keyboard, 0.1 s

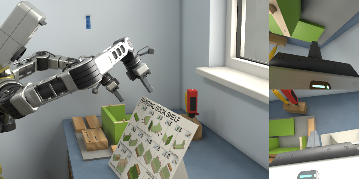R 52 333 1487, 48 85 21, 41 -1 -91, 0. L -85 488 1944, 54 82 17, -33 2 94, 0. Base. Camera 613, -1 22 98, 100 3 0

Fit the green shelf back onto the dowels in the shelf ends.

R> d2 f1 w24 L> d14 f10 w16 i1 e1 l2
